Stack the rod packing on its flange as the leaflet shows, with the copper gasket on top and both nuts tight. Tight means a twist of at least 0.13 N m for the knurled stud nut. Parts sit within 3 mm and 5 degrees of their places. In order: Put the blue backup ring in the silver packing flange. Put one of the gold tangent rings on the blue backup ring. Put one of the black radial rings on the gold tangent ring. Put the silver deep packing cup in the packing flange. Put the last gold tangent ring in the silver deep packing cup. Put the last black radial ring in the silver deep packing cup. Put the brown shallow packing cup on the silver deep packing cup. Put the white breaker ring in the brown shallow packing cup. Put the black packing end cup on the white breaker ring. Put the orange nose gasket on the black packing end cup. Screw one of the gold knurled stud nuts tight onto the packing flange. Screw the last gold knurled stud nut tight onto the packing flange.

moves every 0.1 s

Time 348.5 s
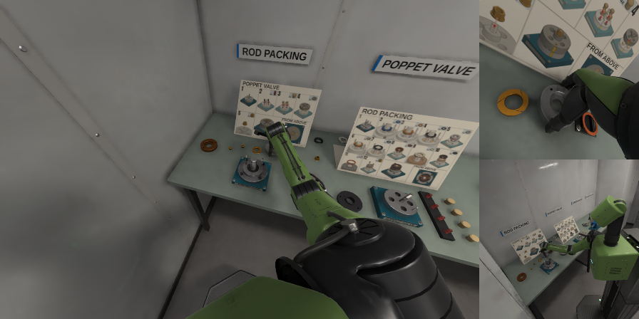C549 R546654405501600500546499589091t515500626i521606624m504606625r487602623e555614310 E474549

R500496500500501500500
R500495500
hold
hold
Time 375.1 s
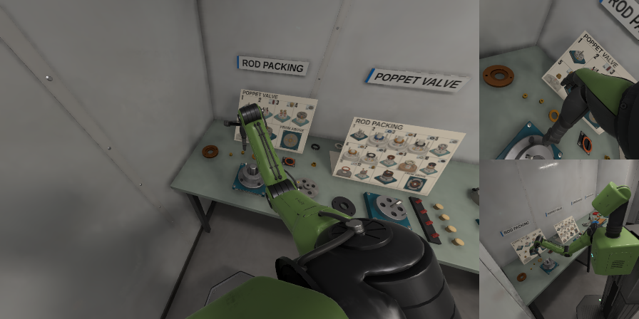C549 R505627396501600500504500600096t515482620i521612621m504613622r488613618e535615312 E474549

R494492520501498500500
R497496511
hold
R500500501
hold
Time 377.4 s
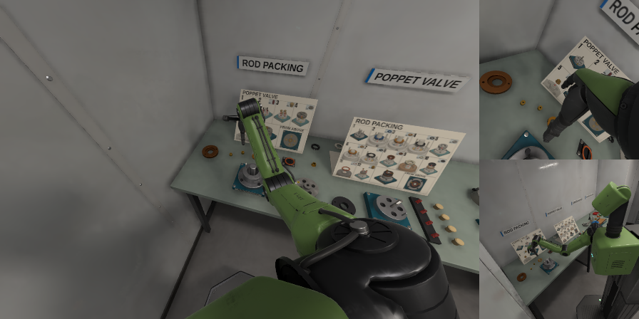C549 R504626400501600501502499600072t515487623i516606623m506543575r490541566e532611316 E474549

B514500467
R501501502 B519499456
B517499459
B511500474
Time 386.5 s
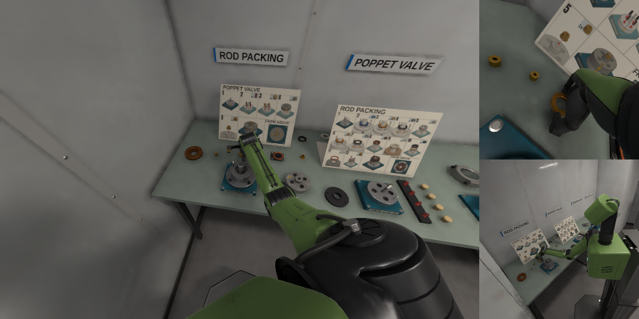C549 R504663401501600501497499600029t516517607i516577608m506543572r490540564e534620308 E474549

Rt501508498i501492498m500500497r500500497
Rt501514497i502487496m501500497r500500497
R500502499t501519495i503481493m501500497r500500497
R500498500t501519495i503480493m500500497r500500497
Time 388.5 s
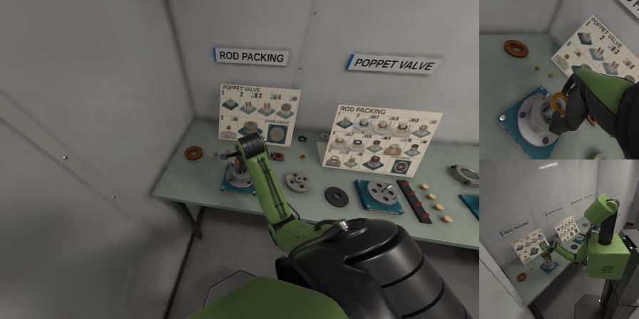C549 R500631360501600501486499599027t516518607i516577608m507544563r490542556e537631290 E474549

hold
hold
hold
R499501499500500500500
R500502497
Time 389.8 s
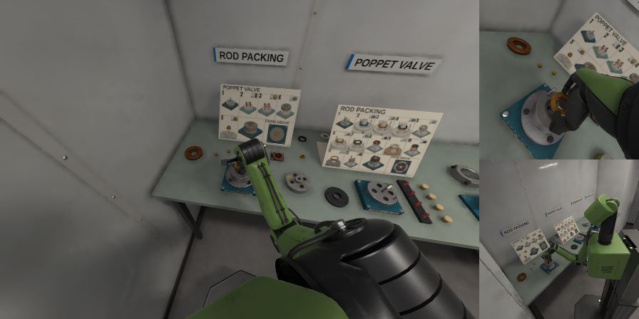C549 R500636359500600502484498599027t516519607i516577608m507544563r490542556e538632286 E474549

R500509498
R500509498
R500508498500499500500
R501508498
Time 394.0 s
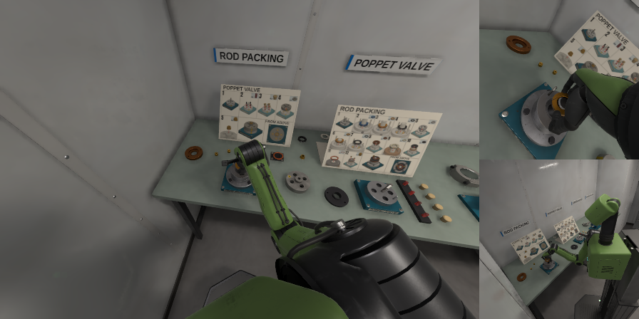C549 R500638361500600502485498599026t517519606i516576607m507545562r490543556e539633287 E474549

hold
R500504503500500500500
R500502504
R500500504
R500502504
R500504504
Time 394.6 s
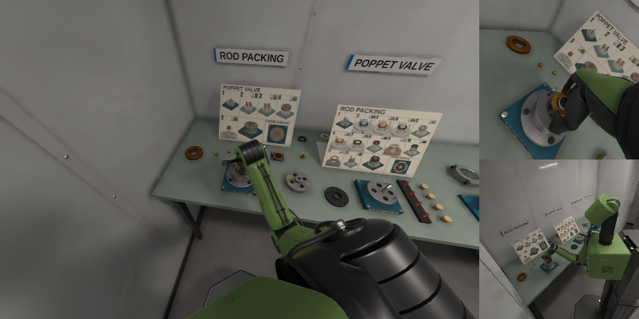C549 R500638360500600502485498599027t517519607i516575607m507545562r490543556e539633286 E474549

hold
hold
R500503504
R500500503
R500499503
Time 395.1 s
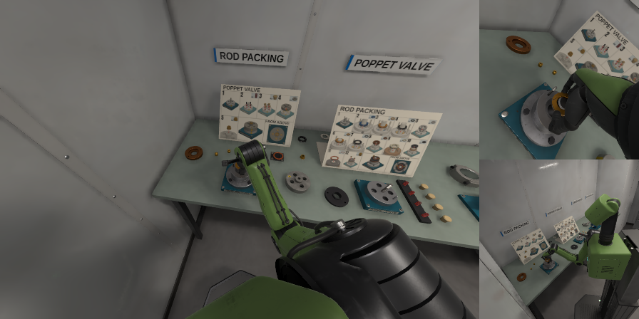C549 R500637361500600502485498599027t517519607i516575607m507545562r490543556e539633286 E474549

R500501503
R500502503
R500504503
R500505503
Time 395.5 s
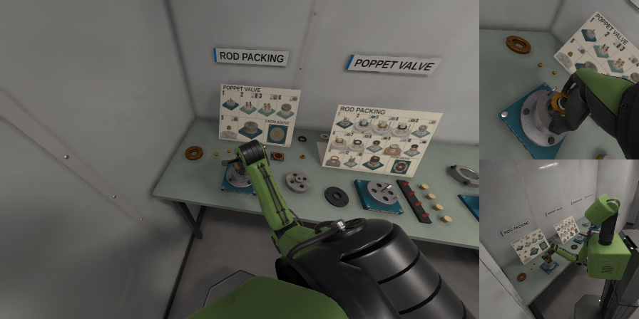C549 R500638361500600502484498599027t517519607i516575607m507545562r490543556e539633286 E474549

hold
hold
hold
R500501503
R500500503500500500500
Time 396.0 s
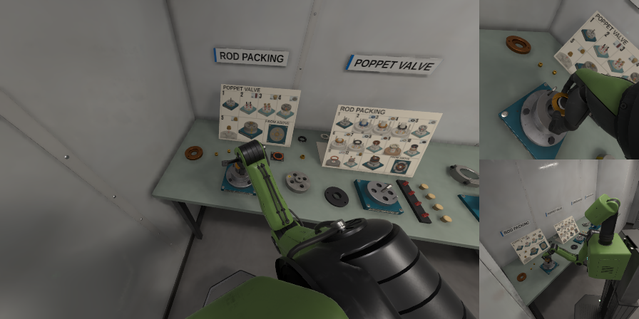C549 R500638360500600502485498599027t517519607i516575607m507545562r490543556e539633286 E474549

hold
R500502503
R500504503
hold
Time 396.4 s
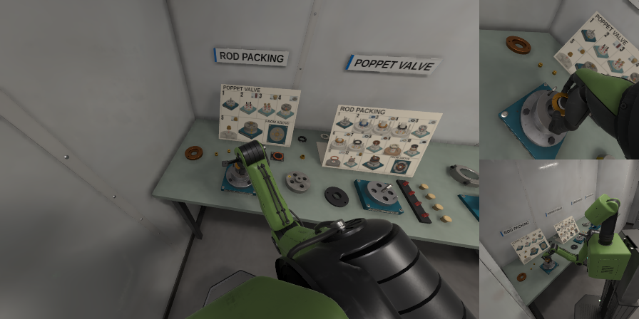C549 R500638361500600503484497599027t517519607i516575607m507545562r490543556e539633286 E474549

R500504503
hold
hold
R501501502
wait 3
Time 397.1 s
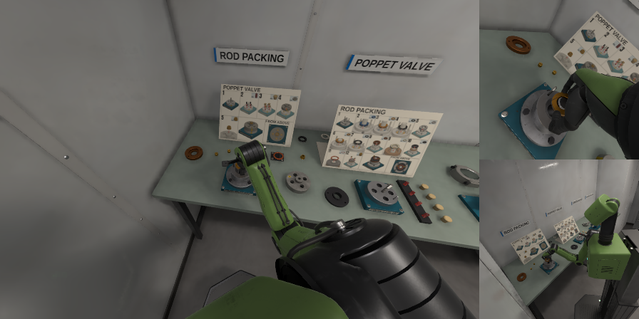C549 R500638360500600503484497599027t517519607i516575607m507545562r490543556e539633286 E474549

Rt499515495i503485495
Rt499506499i501494499
Rt500499500i499500500
Rt498498500i499501500
Rt498497501i499503501
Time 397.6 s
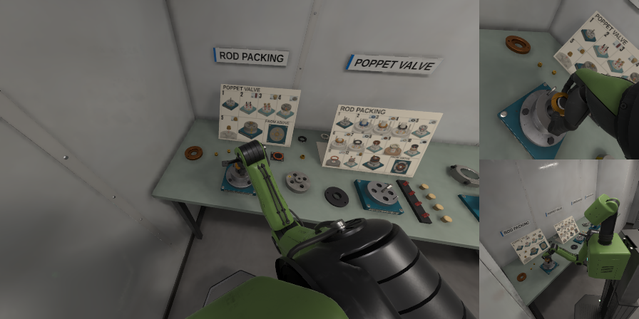C549 R500638360500600502484498599030t517516607i516577607m507545562r490543556e539633286 E474549

Rt498497503i499504504
Rt498496505i499504505m500500502r500498504
Rt498496505m500497506r500497506
R499500500t499498502m500499509r500497507
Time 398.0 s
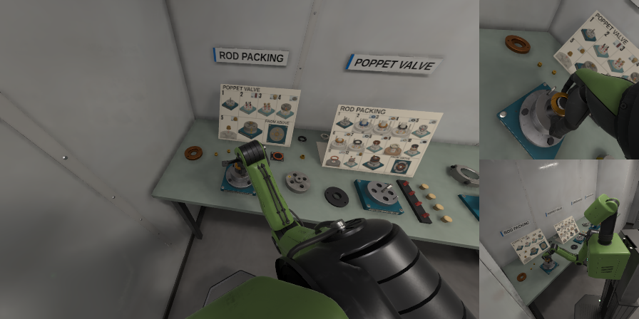C549 R500638360500600502484498599036t515511613i515582612m507543567r490541561e539633285 E474549

R499498500m500499511r500499505
R499495501t500501499m500499507r500500504
R499489501499501500500m500500504
R500484500m500501500
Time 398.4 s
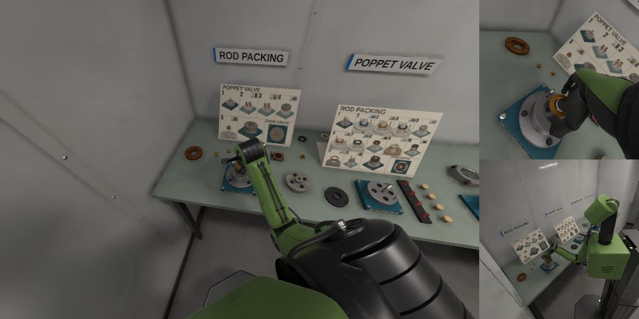C549 R500635360500600502485498599035t515512612i515582612m507543575r490540566e538632287 E474549

R500485500
R500491500
R500495500
hold
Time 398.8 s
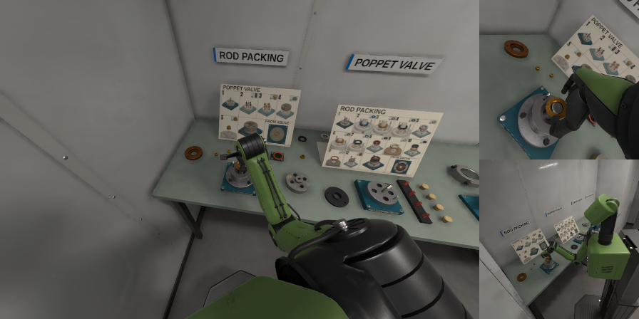C549 R500631360500600502485498599036t515512612i515582612m507544575r490540566e537631290 E474549

R500500500499500500500
hold
R500500500500500500500
Rt501503496i501497495
R502500500500501500500t501505495i501495495
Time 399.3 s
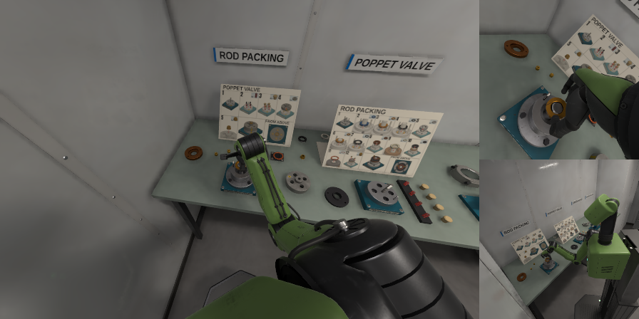C549 R500631360501600501486499599034t515513611i515581611m507544575r490540566e537631290 E474549

R504500501500502500500i501495497
R508499502500504500500t501504498i501496499
R511498503500506500500t501505499i501495500
R512498503500506500500i501495500
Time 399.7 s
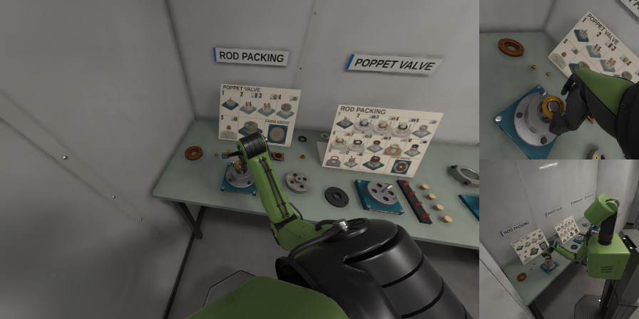C549 R503631361500600501491499600025t516519607i517574608m507544575r490540566e539630291 E474549

R510499503500505500500t500504500i500495500
R508500503500504500500i500495500
R505500502t500502500i500495500
Ri501495500
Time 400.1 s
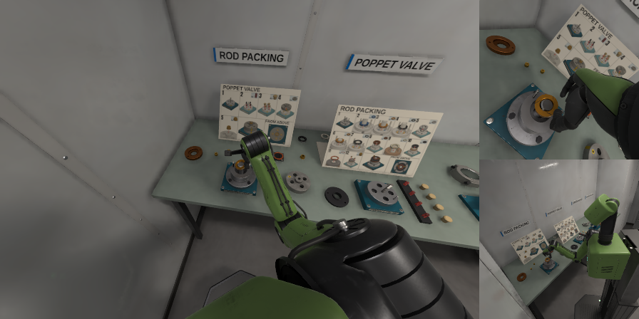C549 R506631362501600501497499600018t516523607i517568608m507544575r490540566e542630292 E474549

Rt501503500i501495500
R500500500500500500500t501504500i501495500
Rt501504500i501495500
Rt500504500i500495500
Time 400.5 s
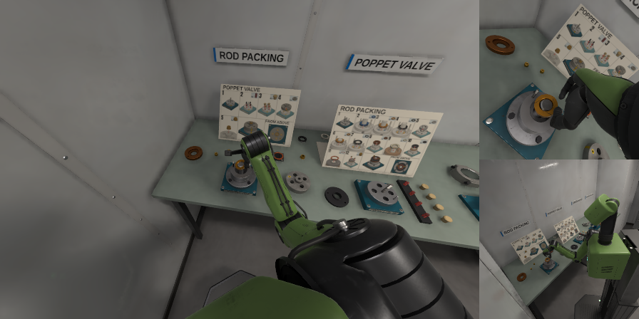C549 R506631362501600501497499600012t517526607i518562608m507544575r490540566e542630292 E474549

Rt500504500i500495500
R500501500t500504500
R500503500t500504500
R500505500t500504500
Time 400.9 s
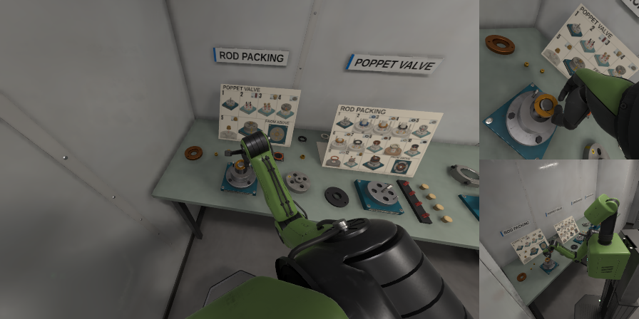C549 R506631362501600501497499600004t517531607i518557608m507544575r490540566e542630291 E474549

R500505500t500504500
R500505500t500504500
R499506500t500501499i500498499m500500499
R499507500500499500500t501503497i501494497m500500497r500500498
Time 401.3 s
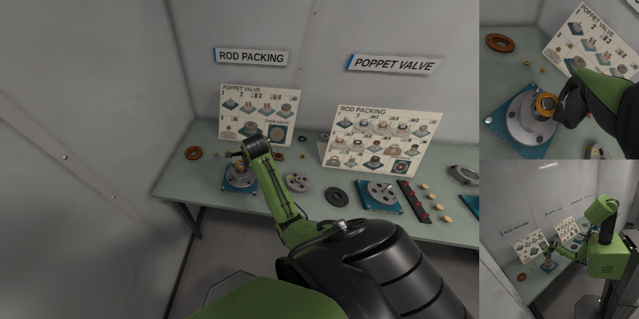C549 R506633363501600501497499600000t517536606i518557608m507544575r490540566e543630290 E474549

R499506500t501507496i501492496m500500497r500500497
R500504500i501494497m500500497r500500497
Rt500499502i499505502m499500502r500500502
hold
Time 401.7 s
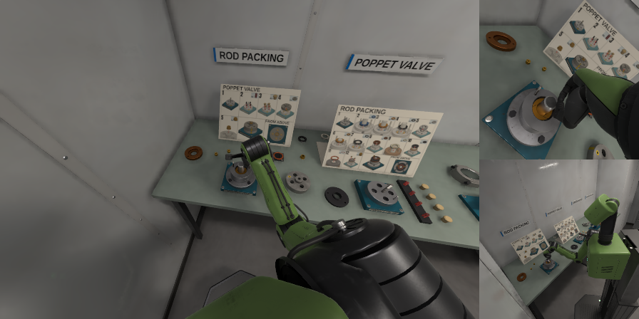C549 R506635363501600501496499600000t518540604i519552606m506544571r490540563e543631289 E474549

Rm500500502
Rt500497501i500502501m500500501
R500498500t500488502i499510500
R500495500t499478501i498517500
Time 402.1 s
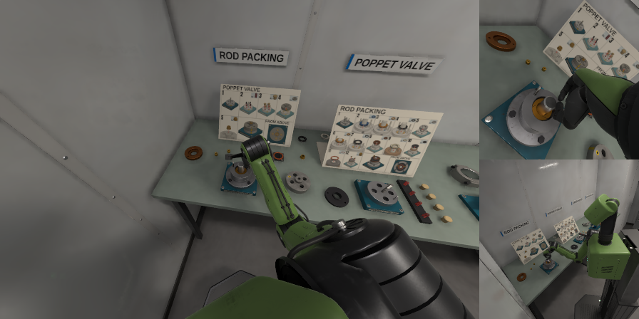C549 R506635363501600501496499600001t517536606i519559608m506544574r490540566e543631289 E474549

R500491500t497468505i496523505
R500486499500501500500t497484504i497516505
R500484499
R499485500t500502501
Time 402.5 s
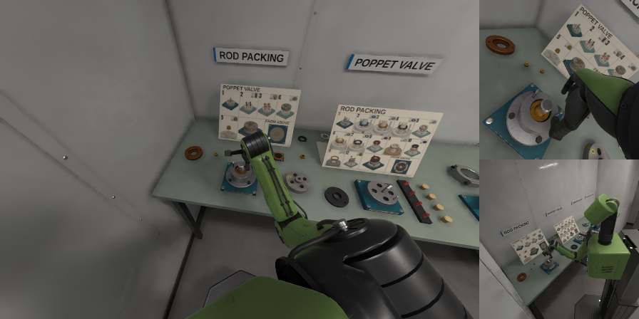C549 R506630362501600501497499600037t515510611i515581612m506544574r490540566e542630292 E474549

R500489500499501500500
R500493500
R500496500
hold
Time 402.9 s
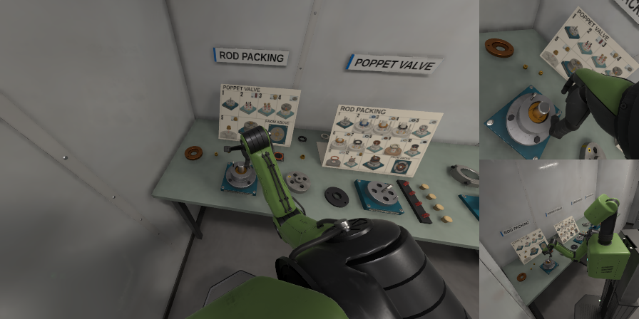C549 R506627362501600500498500600036t515512611i515581612m506544574r490540566e541628295 E474549

hold
R500499499
R500494498501499500500
R500486495503499500500
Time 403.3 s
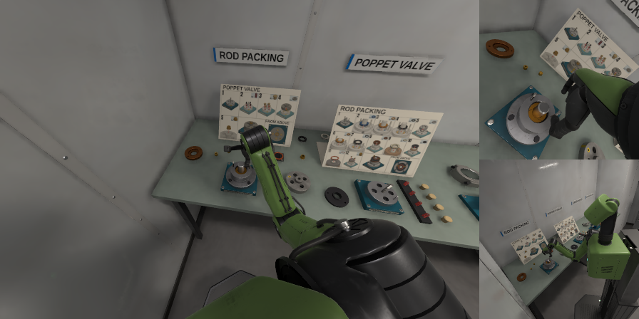C549 R506625362501600501497499600036t515512611i515581612m506544574r490540566e541628295 E474549

R500476487507497501500
R499469479510494501500
R500471475510493501500
R501478475509494501500
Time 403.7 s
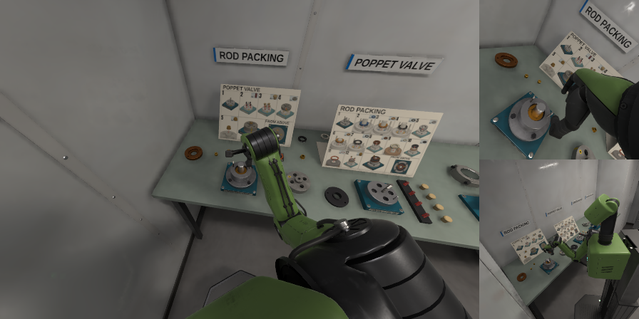C549 R506614354499599514490485598036t515512611i515581612m506544574r490540566e541629294 E474549

R501486481506496500500
R501493488504497500500
R500498494
R500500498
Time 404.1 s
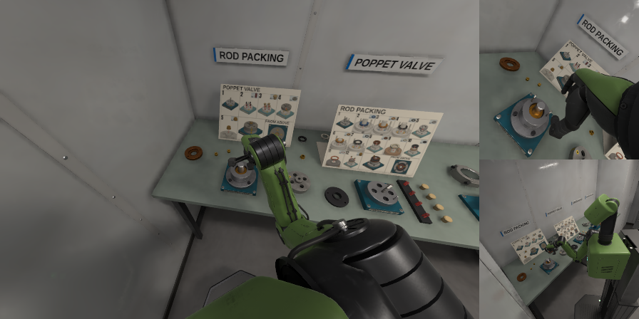C549 R507611350498598520486480597036t515512611i515581612m506544574r490540566e543630291 E474549

hold
hold
B502500497
B507500489
B514500476
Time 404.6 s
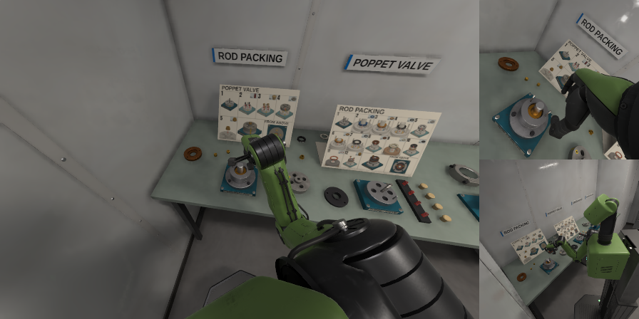C549 R507611350498598520487480597036t515512611i515581612m506544574r490540566e542630291 E474549

B522499462
R500501502 B530499449
B536498438
R501500501 B541497429
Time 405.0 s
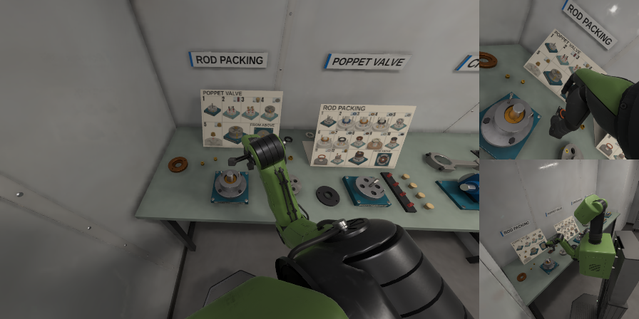C549 R507611350498598520487480597036t515512611i515581612m506544574r490540566e542630290 E474549

R501500500500501500500 B546496421
B550496417
B552495415
B552495414
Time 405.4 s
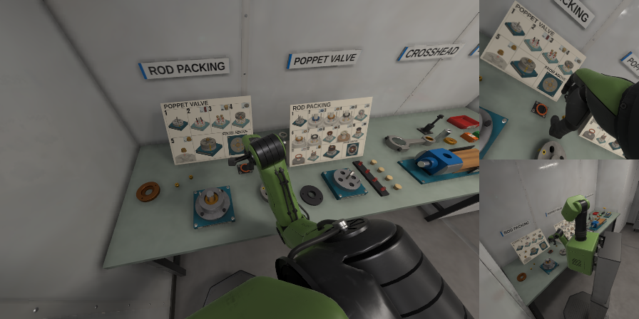C549 R507611350498598520487480597036t515512611i515581612m506544574r490540566e542630290 E474549

B551495416
B549495421
B546496427
B542496436
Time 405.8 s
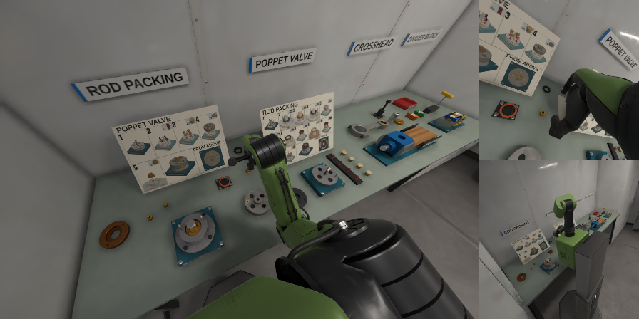C549 R507611350498598519487480597036t515512611i515581612m506544574r490540566e543630291 E474549

R500500500500500500500 B536497444
B529497455
B522498467
R500498498 B515498479
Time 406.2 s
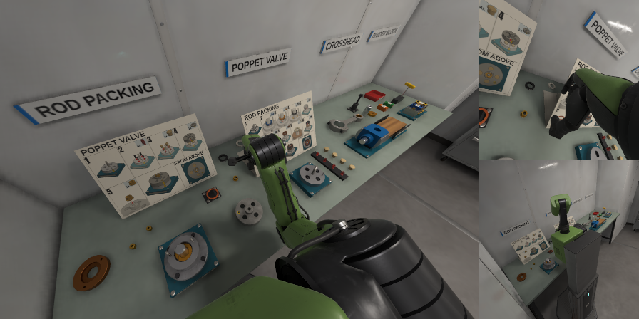C549 R507611350498598519487481597036t515512611i515581612m506544574r490540566e543630290 E474549

hold
R499499499
hold
hold
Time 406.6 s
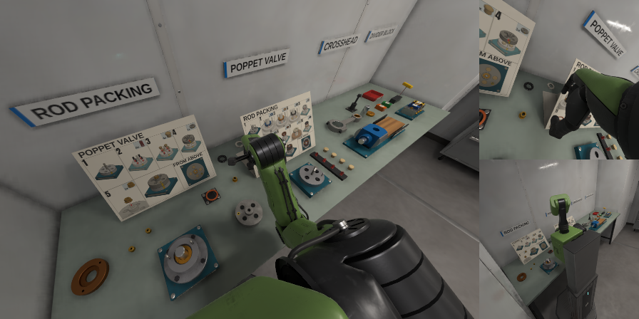C549 R507611350498598519487480597036t515512611i515581612m506544574r490540566e542630292 E474549

hold
hold
hold
hold
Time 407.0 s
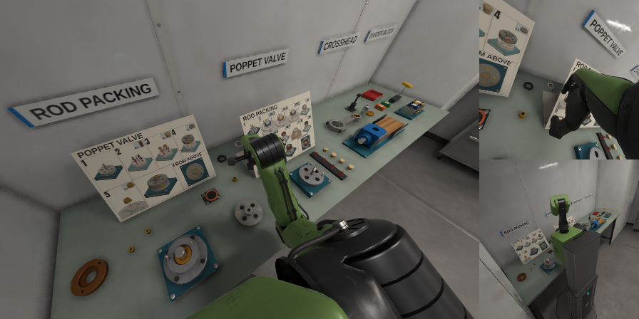C549 R507611350498598519487480597036t515512611i515581612m506544574r490540566e543630291 E474549

R499500502501497498500 B500500500
R496501507501494495500
R488505521500490493500
R480509536500489492500
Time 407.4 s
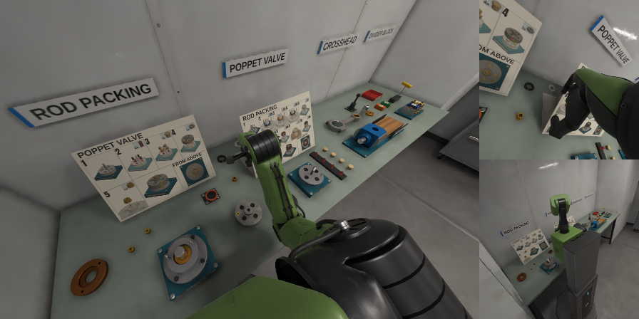C549 R504612355503598520476481595036t515511611i515581612m506544574r490540566e540629293 E474549

R476516546498491494500
R475521549497494497500
R474526547496496499500
R473529543495497501500
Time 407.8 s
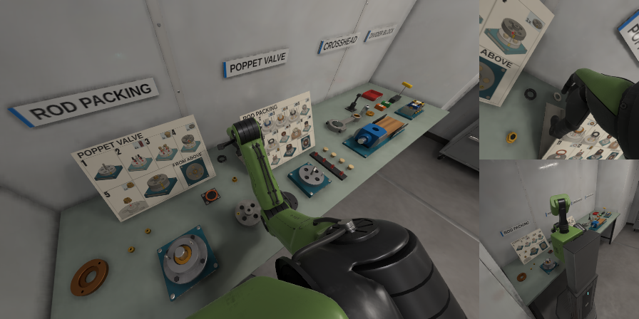C549 R493621374506599515468488594036t515511611i515581612m506544574r490540566e531626299 E474549

R472533539495498502500
R471536536495499502500
R473540532494500503500
R474542526494500503500
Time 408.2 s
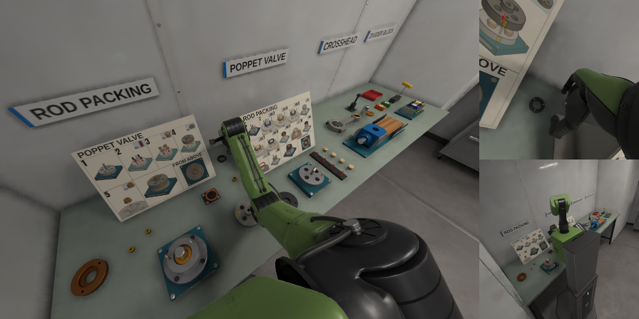C549 R482636388503600506467496594036t515511611i515581612m506544574r490540566e522621304 E474549

R478541518496500503500
R483536512497500502500
R490527506498501502500
R494517503
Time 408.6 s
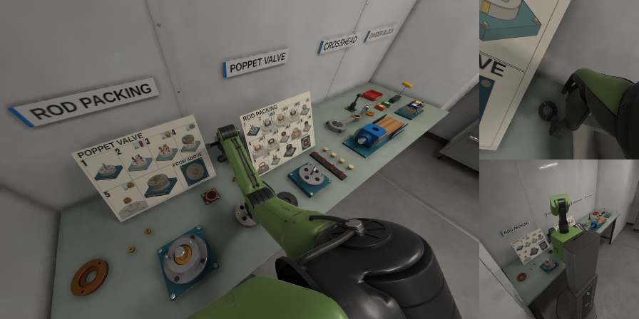C549 R476650392501600501467499594036t515511611i515581612m506544574r490540566e518618306 E474549

R497509501500500501500
R499503500
hold
hold
R500505500
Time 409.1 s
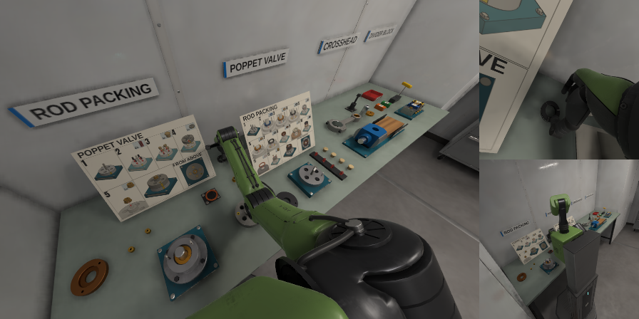C549 R475651392501600501467499594036t515511611i515581612m506544574r490540566e518618305 E474549

R499510499
R499516498
R499519498500499500500
R500519499
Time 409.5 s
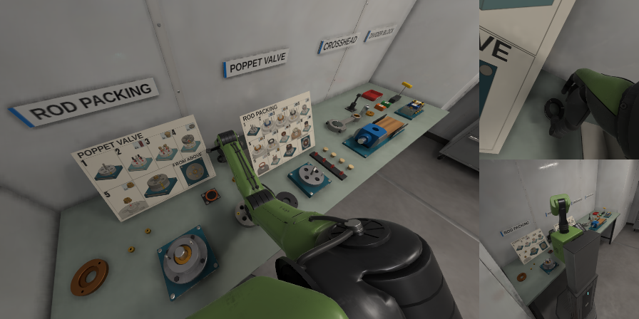C549 R475657392500600501467499594036t515511611i515581612m506544574r490540566e518619304 E474549

R500516499
R500511499
R500507499
hold
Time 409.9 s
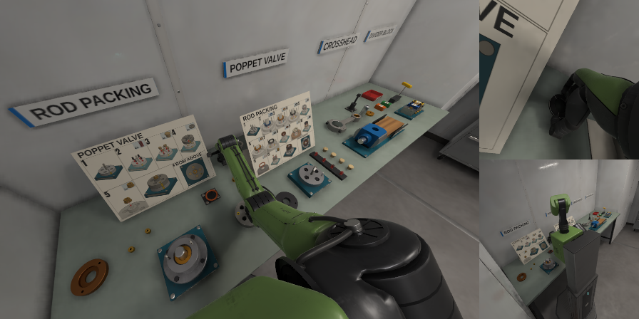C549 R475661392500600501466499594036t515512611i515581612m506544574r490540566e518620304 E474549

hold
R501506499t501505495i501496495
R502508498i501495495
Rt501505497i501495497
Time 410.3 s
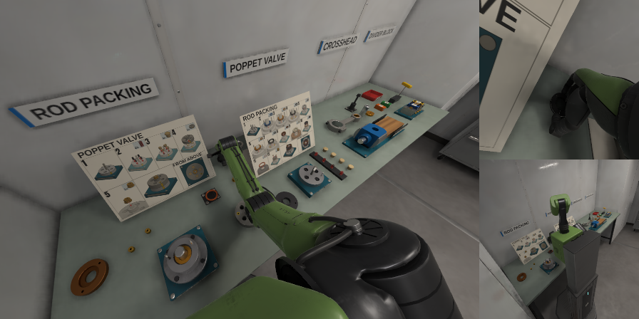C549 R475662391500600501466499594030t516516607i516578608m506544574r490540566e518620303 E474549

R501504500t500501500i500500501
Rt500502500i500498500m500500499r500500499
Rt500504500i500496500m500500497r500500497
hold
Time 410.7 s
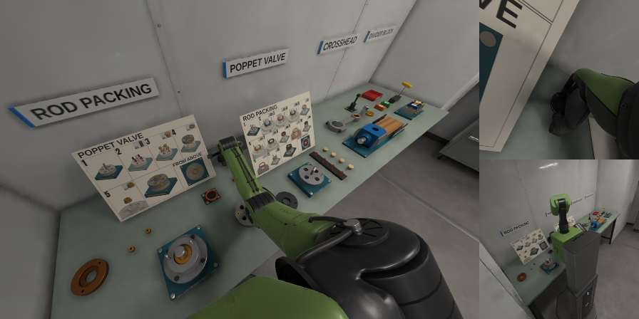C549 R475663392500600502466499594029t516517607i516577608m506544572r490540564e518621303 E474549

Rt501506499i501494499m500500497r500500497
Rt501508498i501492498m500500497r500500497
Rt501513497i502487496m500500497
R501502499t501519495i503481493m500500497r500500497
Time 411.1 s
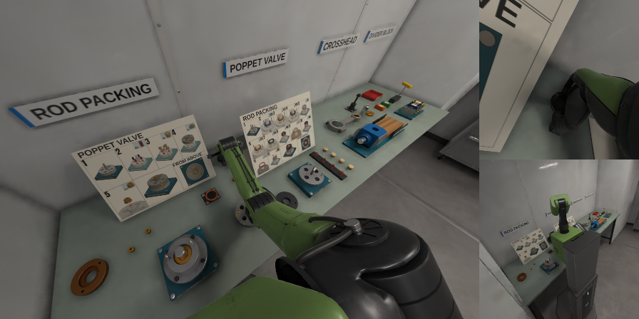C549 R475663392500600502466499594027t516518607i516577607m506544569r490540561e518621303 E474549

R501499499i503480493m500500497
R501493499m500500497r500501497
R503481496500501500500t501519494m500500497
R507468492500502500500
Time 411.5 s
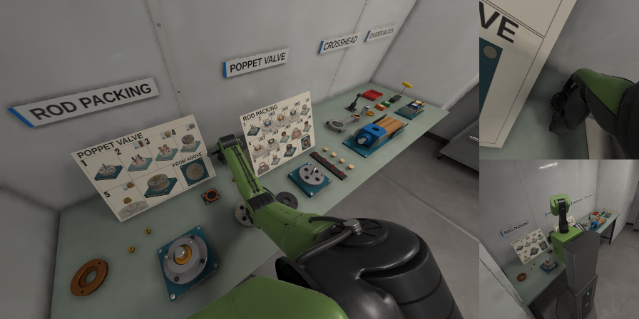C549 R476658390500600501467499594027t516518607i516577608m506544565r490541557e519621302 E474549

R515461481500503500500m500501498r500501499
R522458471500504500500
R525460462500505500500
R525462458499504500500r500501499
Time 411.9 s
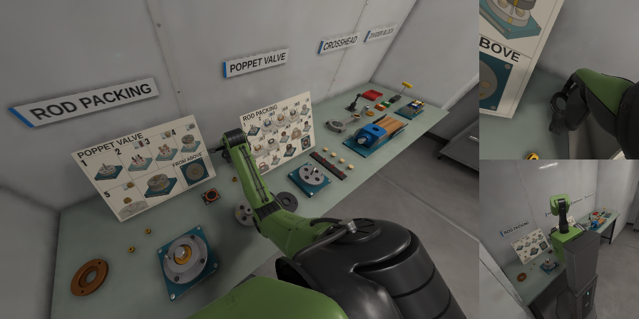C549 R485641378500600502472498596028t517518607i516577608m506545563r490542557e524625298 E474549

R525467454499504499500
R525470454499504499500
R522476456499503499500
R518482462499502499500
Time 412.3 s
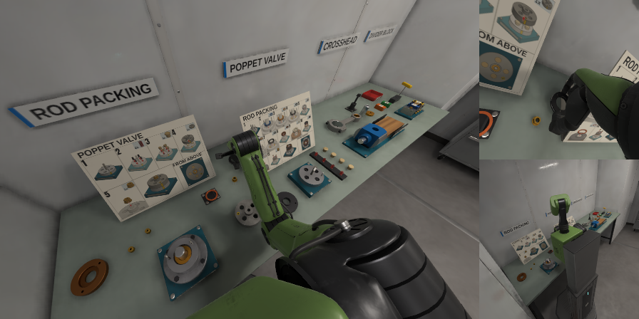C549 R494630360500600502477498597027t517519607i516577608m506545563r490543556e531630291 E474549

R513489472499502500500
R508493482
R503497492
R501499498
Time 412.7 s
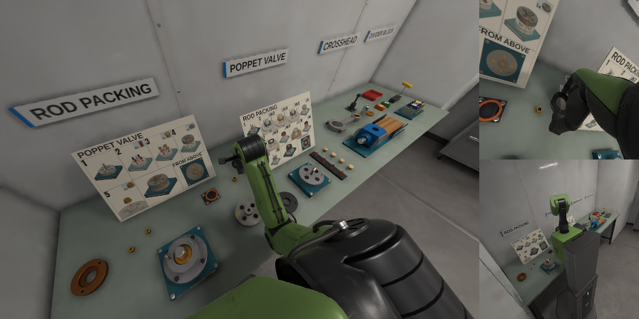C549 R498628354500600501479499598027t517519607i516577608m506545563r490543556e534632288 E474549

R500500500
hold
B500500501
B500500510
B500500522
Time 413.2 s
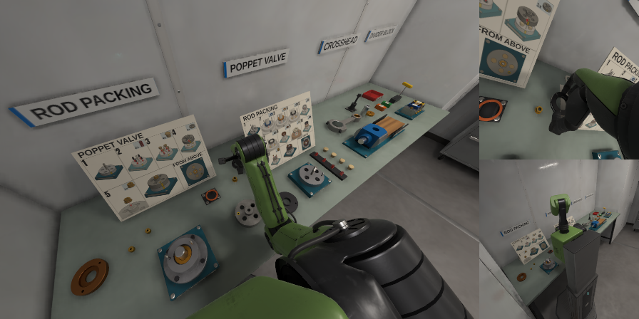C549 R497628354500600501478499598027t517519607i516577608m506545563r490543556e533632288 E474549

R499500500 B500500529
B500500522
B498500513
B491500514
